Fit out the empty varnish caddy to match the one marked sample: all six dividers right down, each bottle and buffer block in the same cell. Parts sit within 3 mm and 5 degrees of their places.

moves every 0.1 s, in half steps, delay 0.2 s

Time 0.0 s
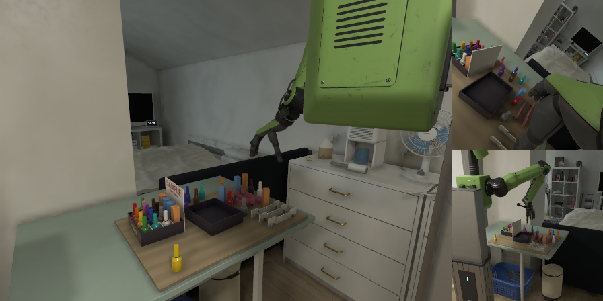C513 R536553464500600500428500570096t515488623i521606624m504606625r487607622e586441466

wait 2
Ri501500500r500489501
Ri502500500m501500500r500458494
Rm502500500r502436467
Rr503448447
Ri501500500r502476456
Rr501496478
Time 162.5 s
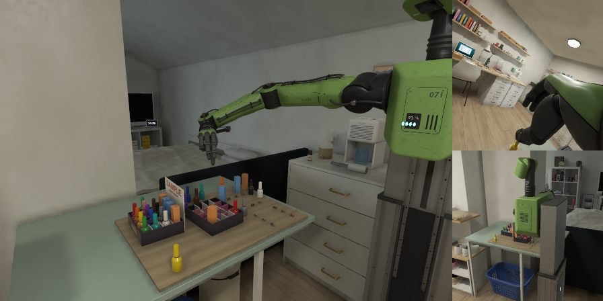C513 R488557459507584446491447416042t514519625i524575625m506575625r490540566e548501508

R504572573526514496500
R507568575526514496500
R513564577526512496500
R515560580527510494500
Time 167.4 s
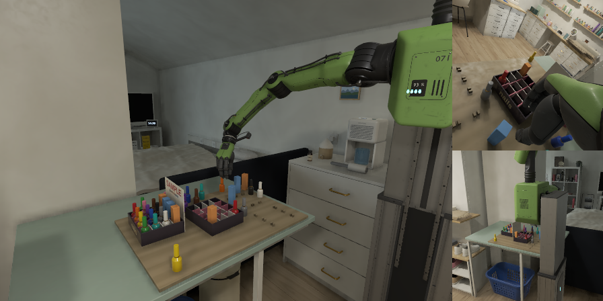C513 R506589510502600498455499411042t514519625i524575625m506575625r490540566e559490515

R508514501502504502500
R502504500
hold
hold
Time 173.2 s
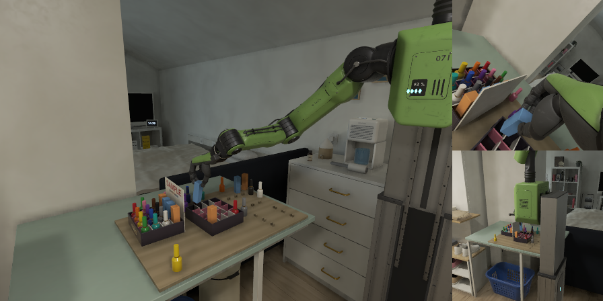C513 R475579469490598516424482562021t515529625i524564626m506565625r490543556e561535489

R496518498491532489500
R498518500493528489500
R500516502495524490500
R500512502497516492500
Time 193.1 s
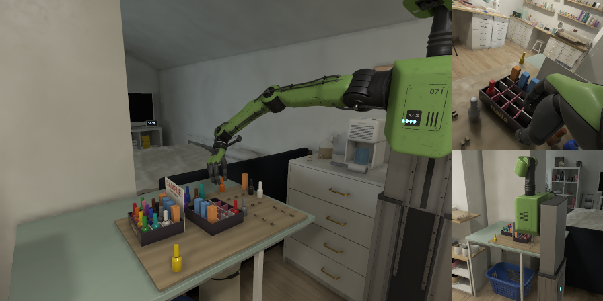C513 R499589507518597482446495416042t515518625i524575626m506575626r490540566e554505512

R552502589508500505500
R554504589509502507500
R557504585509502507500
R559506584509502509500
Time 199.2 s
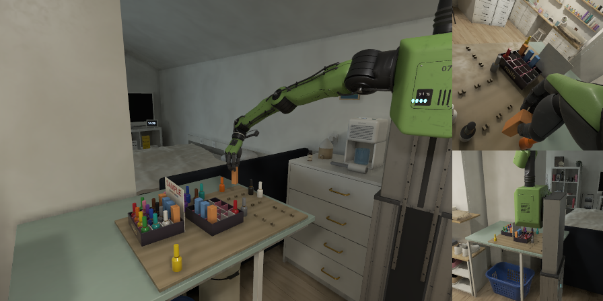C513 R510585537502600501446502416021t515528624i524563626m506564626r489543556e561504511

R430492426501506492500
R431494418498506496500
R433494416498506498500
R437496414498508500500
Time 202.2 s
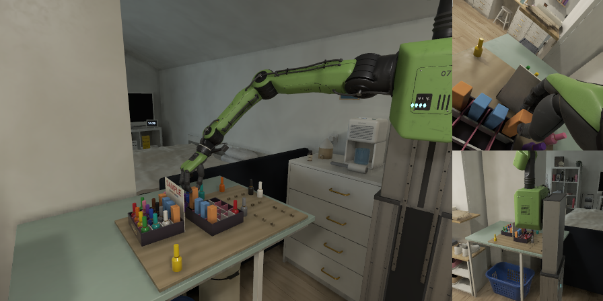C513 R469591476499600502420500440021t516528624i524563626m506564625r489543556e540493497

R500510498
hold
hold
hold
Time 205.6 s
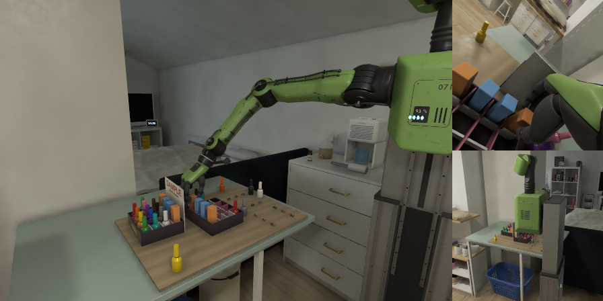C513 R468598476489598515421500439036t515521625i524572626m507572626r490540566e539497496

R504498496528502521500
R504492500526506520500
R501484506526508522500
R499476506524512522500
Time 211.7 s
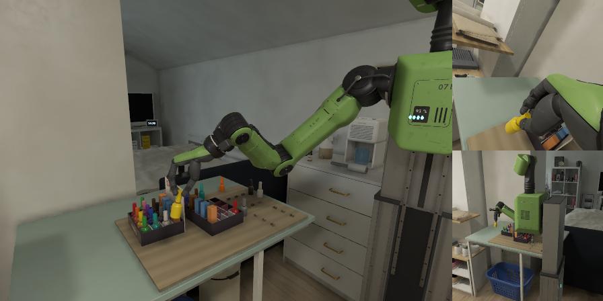C513 R473558409475597494406477525006t515537624i523557625m506558625r490542556e546553459

R555492533508508497500
R540500524506506497500
R523502514
hold
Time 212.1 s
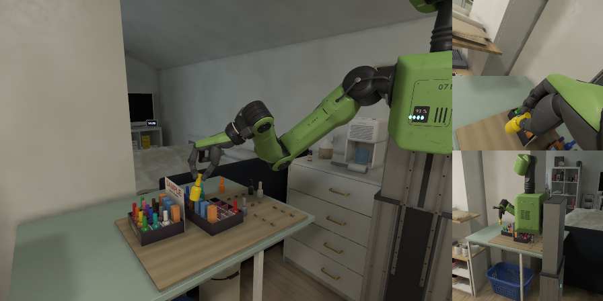C513 R485554416475597500408476530006t515537624i523557625m506558625r490542556e548552466

hold
hold
hold
hold
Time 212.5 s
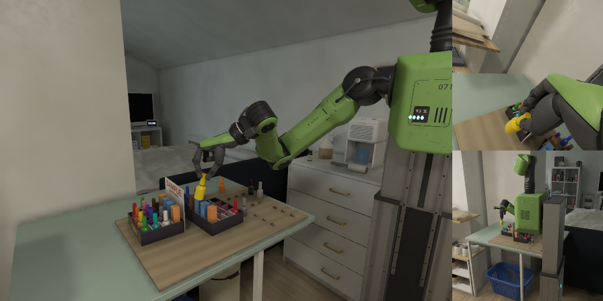C513 R485555417475597501408476530006t515537624i523557625m506558625r490542556e548552467

B506500498
B515500495
B526500491
B536500487
B545499484
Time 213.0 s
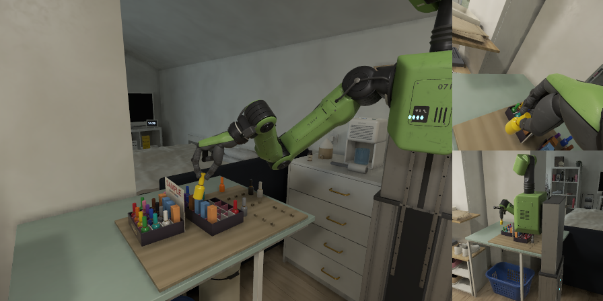C513 R481554415475597501408476532006t515537624i523557625m506558625r490542556e544552464

B552499481
B559499480
R500500500 B563499479
B566499477
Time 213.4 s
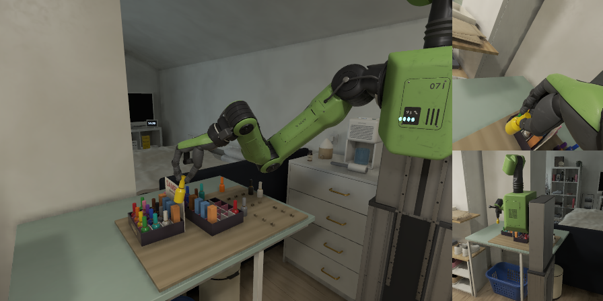C513 R467554410475597502410476536006t515537624i523557625m506558625r490542556e530552454

B566499477
R500500502500500500500 B565498477
B562499478
B557499482
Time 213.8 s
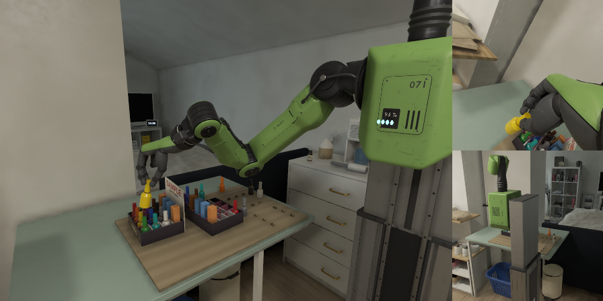C513 R442555402475597504413476543006t515537624i523557625m506558625r490542556e511552443

R500498498 B550499483
R502498500t500509497r499501500 B543499485
B534499489
B524500493
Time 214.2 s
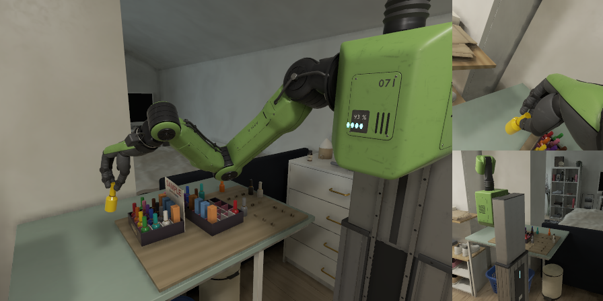C513 R426555398476597505415476547006t515537624i523557625m506558625r490542556e495552435

B513500497
B504500496
B500500489
B499500477
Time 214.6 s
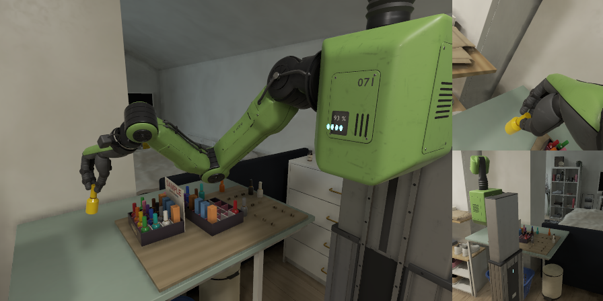C513 R418555396476597506416476549006t514537624i523557625m506559625r489543556e491552433

B499500465
B500500454
R500500502 B500500444
R502498502500502500500 B500500436
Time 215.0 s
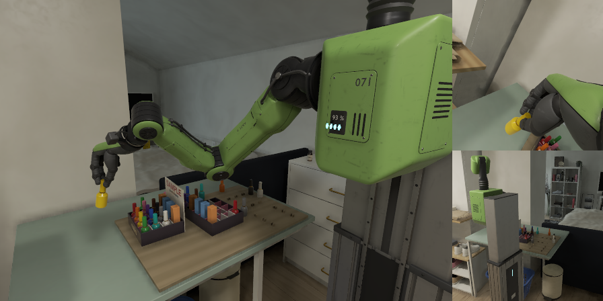C513 R422555409476597508420476555006t514537624i523557625m506559625r489543556e498552441

B500500430
B500500427
B500500425
B500500425
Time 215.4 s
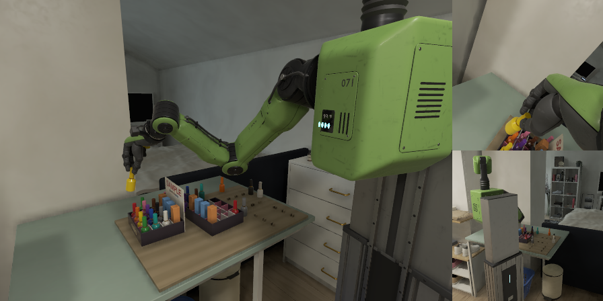C513 R433554440478597512434476571006t514537624i523557625m506559625r489543556e514552456

R502500500 B500500428
B500500432
B500500438
B500500447
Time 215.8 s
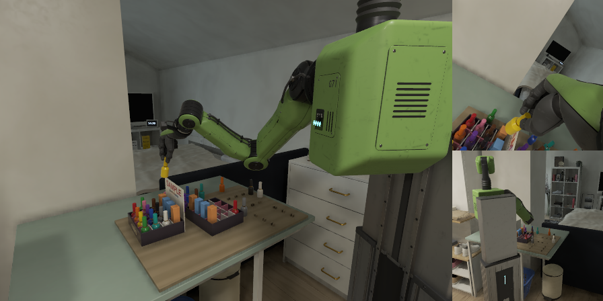C513 R456555474482597517453476585006t514537624i523557625m506558625r489543556e535552468

R498498498 B500500457
B500500468
R498500498 B500500480
hold
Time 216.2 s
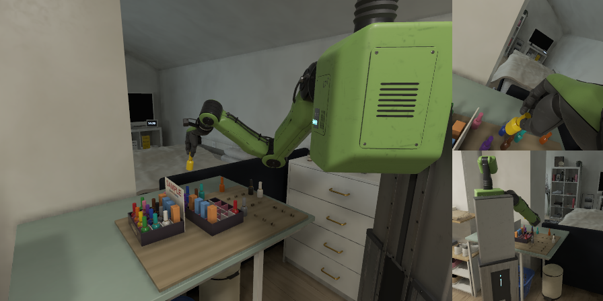C513 R471554489485597520466476591006t514537624i523557625m506558625r489543556e549552473

R498500498
hold
hold
hold
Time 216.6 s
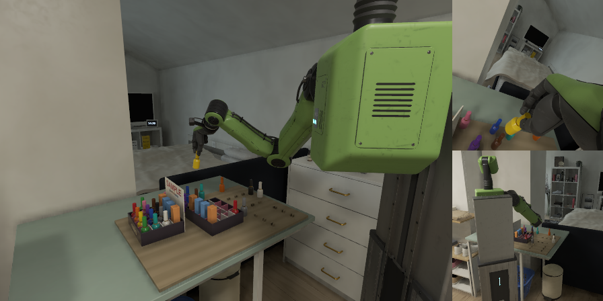C513 R473555490485597520467476591006t514537624i523557625m506558625r489543556e551552473

hold
R512498497502502500500
R529502494502504500500
R545518490500508498500
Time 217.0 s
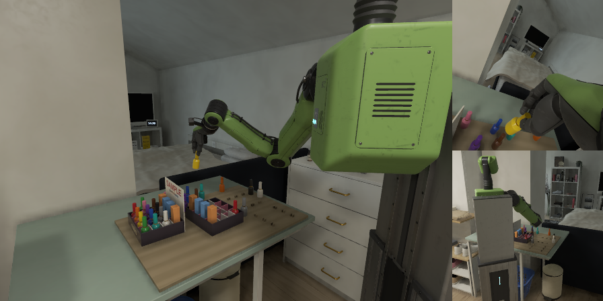C513 R473555490485597520467476591006t514537624i523557625m506558625r489543556e551552474

R555536489497512494500
R555556487493514489500
R550570484489514487500
R546578484487516487500
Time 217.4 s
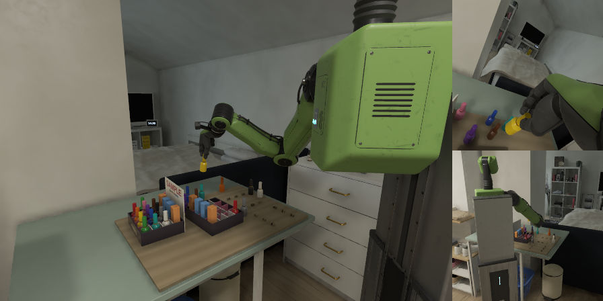C513 R485562488491598519474479594006t514537624i523557625m506558625r489543556e560552475

R541578486485518489500
R531570489487520493500
R521560492486522497500
R510546497490522499500
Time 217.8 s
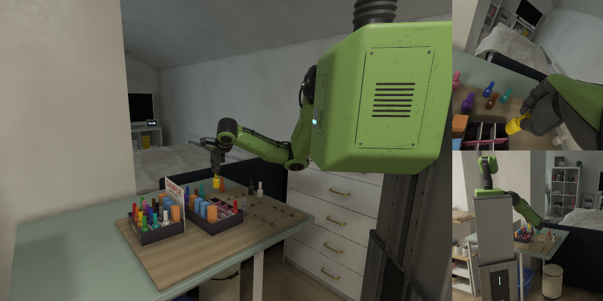C513 R493577485500599511484489598006t514537624i523557625m506558625r489543556e567557470

R502534500492518501500
R498522500494514501500
R500514500496510502500
hold
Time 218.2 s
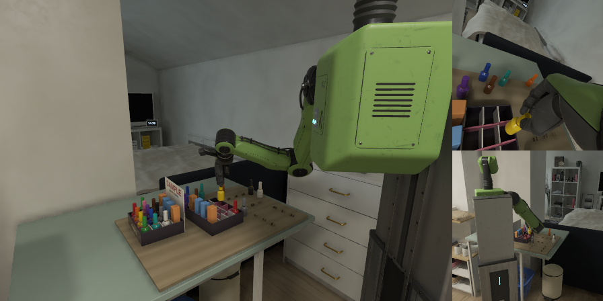C513 R495587484501600503498497600006t514537624i523557625m506558625r489543556e566560466

hold
hold
R502504502500498500500
R504508504502496498500
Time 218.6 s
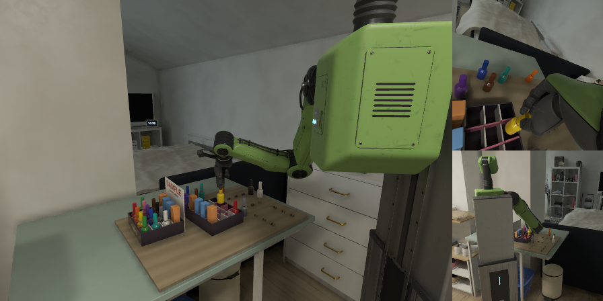C513 R495588484500600502502498600006t514537624i523557625m506558625r489543556e566560466

R504512502500494500500
R502516500500494500500
R500520500500492500500
R500522500500492500500
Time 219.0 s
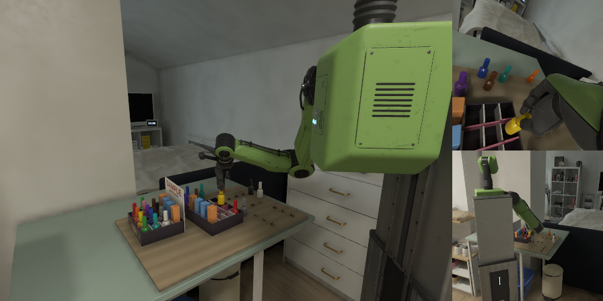C513 R496591485501600502497498600006t514537624i523557625m506558625r489543556e569560466

R500524500500492500500
R500522500498492500500
R500520500500494500500
R500516500500494500500
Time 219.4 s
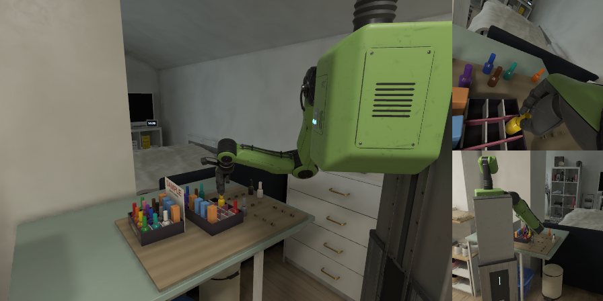C513 R496596485501600502491498600006t514537624i523557625m506558625r489543556e571560465

hold
R500502498
hold
hold
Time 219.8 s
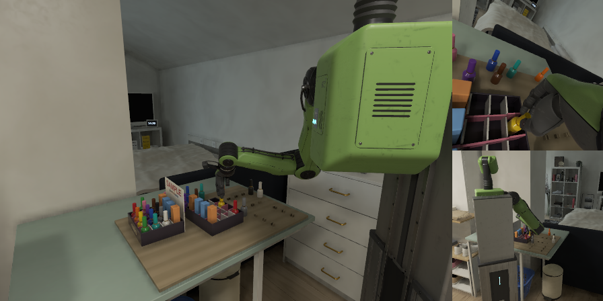C513 R496598485501600502489498599006t514537624i523557625m506558625r489543556e573561465

R500500498500498500500
R500502496500496500500
R500504496500496500500
R500504498500496500500
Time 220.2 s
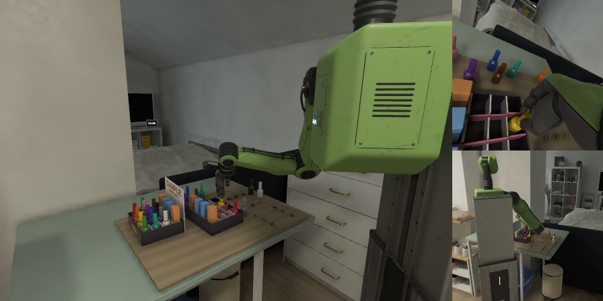C513 R496598484501600502487498599006t514537624i523557625m506558625r489543556e573561465

hold
hold
R500502500500502500500
R498498500498506500500
R496498502496516500500
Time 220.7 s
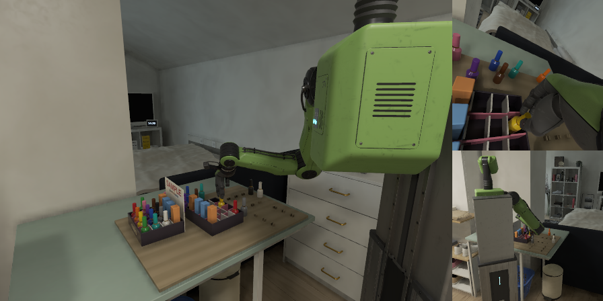C513 R496598484501600502485498599006t514537624i523557625m506558625r489543556e574560465

R496500502494522497500
R498498500496514498500
hold
hold
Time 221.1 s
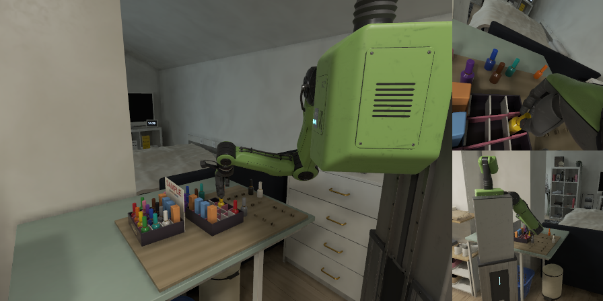C513 R495598484502600499497501600006t514537624i523557625m506558625r489543556e569562463

R502500500500496500500
R502502502502492500500
R500502502502494500500
R500504500500496500500
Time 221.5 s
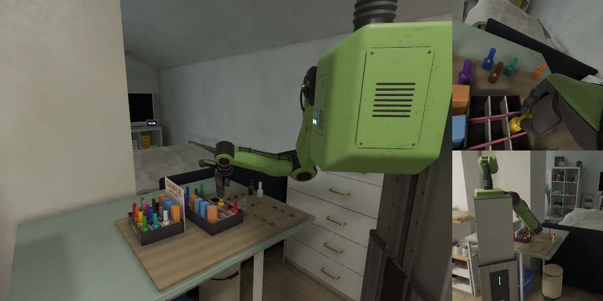C513 R496598484502600499496501600006t514537624i523557625m506558625r489543556e570562464

hold
hold
hold
Rt501505499i499497499m500497499
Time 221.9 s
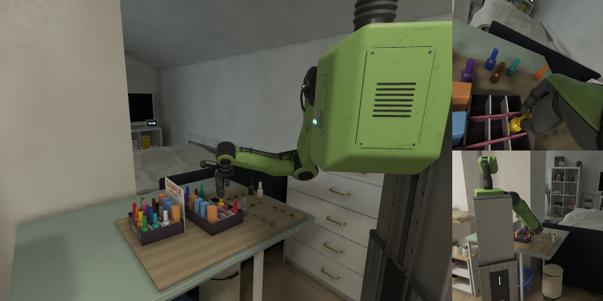C513 R496598484502600500493500600006t514537624i523557625m506558625r489543556e570561464

Rt501500500i500501500m500499500
Rt500498500i500502500m500502500
Rt500497500i500503500m500503500
Rt500497500i500504500m500505500
Rt500494500i500506500m500506500r500499502
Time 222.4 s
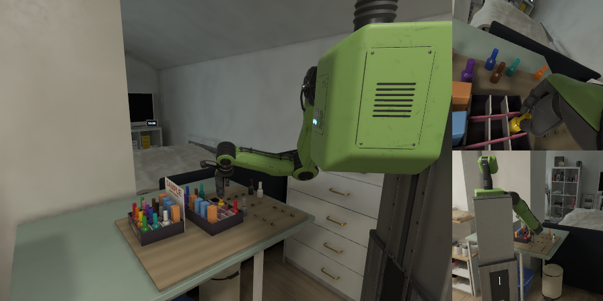C513 R496598484502600500493500600009t514535624i523558625m506559625r489543556e571562464

Rm500504500r501498506
Rr501497507
Rr501498506
Rr500499504
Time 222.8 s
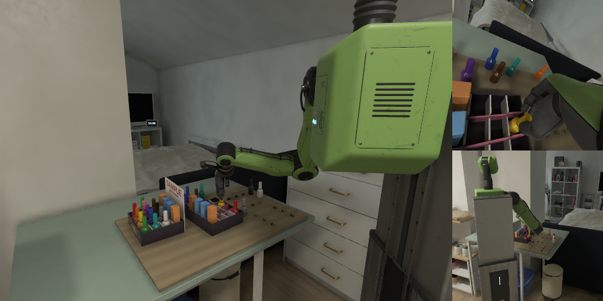C513 R496599485502600500493500600021t514529624i523564625m506565625r490541560e571562464

R500496500500496498500t501500500r500500503
R500488500503492494500
R496476500503486492500
R488464501505482490500
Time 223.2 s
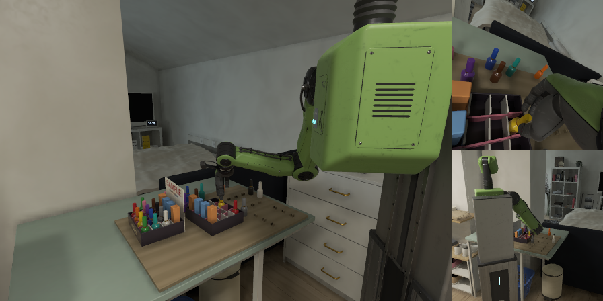C513 R496598485503600500491500600022t515529624i523565625m506565625r490540565e570561464

R471450506507480495500t500495500i500505500m501505500
R451438510508478503500
R437432510507478509500
R427434512507480511500
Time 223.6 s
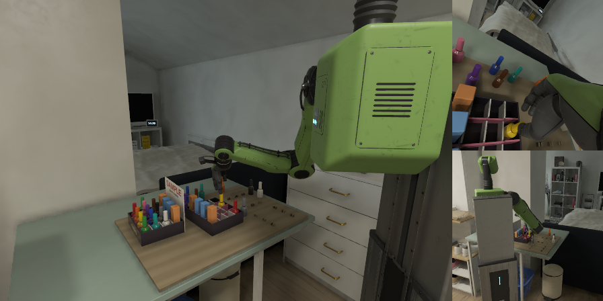C513 R491589486507600505477497597026t515527624i523567625m506567625r490540566e565560467

R417442509503482512500
R409452506501480512500
R403464503499480512500
R401476501497480510500
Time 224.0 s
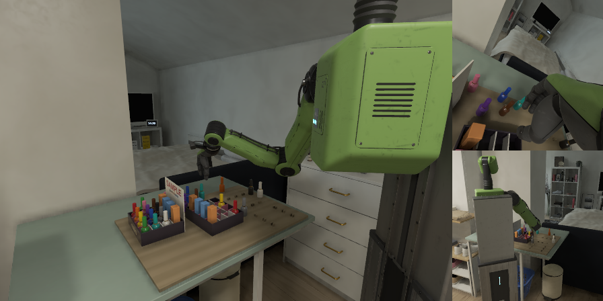C513 R471574488497600509461490592031t515524624i523570625m507570625r490540566e551559466

R398486495495478510500
R396492493495478510500
R396498491495478508500
R395504489495478506500
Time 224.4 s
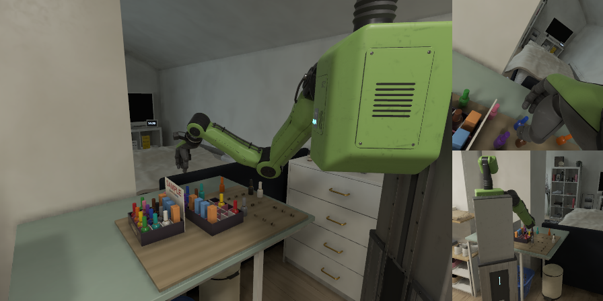C513 R452570488490599505449490586031t515524624i523570625m507570625r490540566e534557460

R397516487498476504500
R405530486500476500500
R421548487500476496500
R439564491501478490500
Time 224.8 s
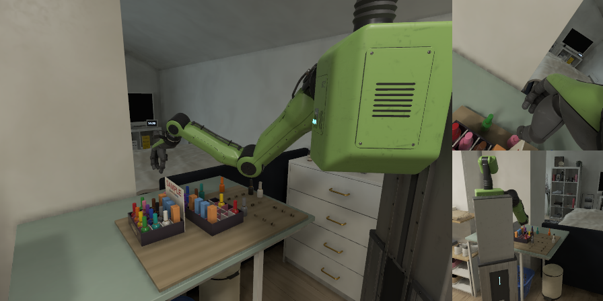C513 R429572485487599501435491576031t515524624i523570625m507570625r490540566e517552452

R460572494501480488500
R478568496501484488500
R492556499501488490500
R498538500501492492500
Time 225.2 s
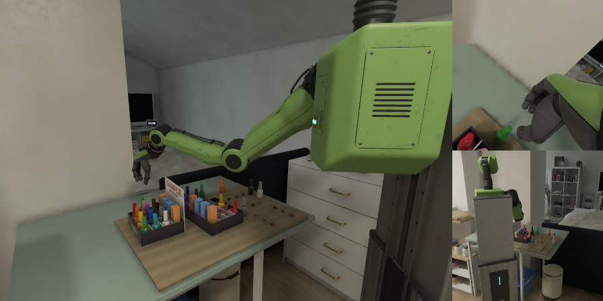C513 R417586484496600500423497564031t515524624i523570625m507570625r490540566e508546447

R500522498500494496500
hold
R502504500500500500500
hold
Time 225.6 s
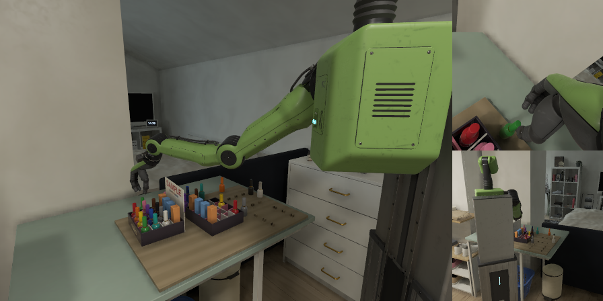C513 R416593483501600500420500560031t515524624i523570625m507570625r490540566e506545447

hold
hold
hold
R500500502
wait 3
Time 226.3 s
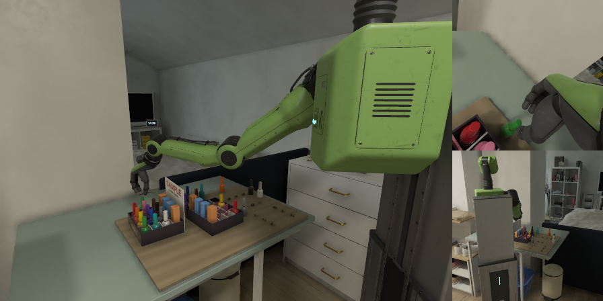C513 R416593484501600500420500560031t515524624i523570625m507570625r490540566e506545447

R500510500t500502500
R500520500t501507499i500498500m499498500r500500499
R502524498t500502500i500501500m499500500r499500500
R502524498t500505499i500498500m500498500r500500499
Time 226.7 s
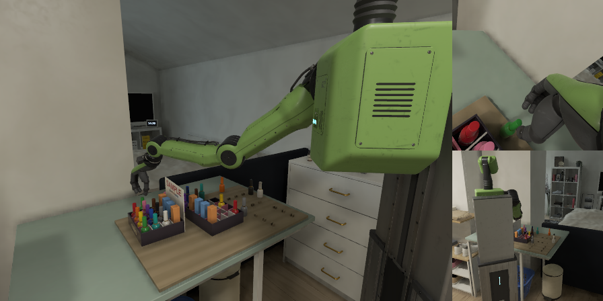C513 R416596484501600500420500560027t515527624i523569625m506569625r490540565e506545447

R500522500500498500500t499497500i500500501m500499500r500500501
R500516500t500502500i500497500m500497500
R500510500t500509501i500490500m500489500
R500508500t500510501i500488500
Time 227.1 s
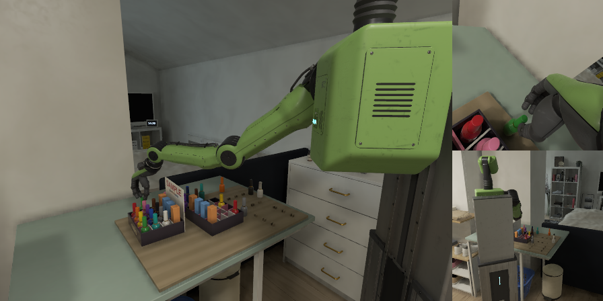C513 R417600484501600500419500559026t515527624i523568626m506568625r490540566e506545446

R500504500t500501500i500498500m500499500r500500499
Rt501507498i500495499m500496499r500500498
Rt501510496i499495498m500496498r500500497
Ri499493498m500494498r500500497
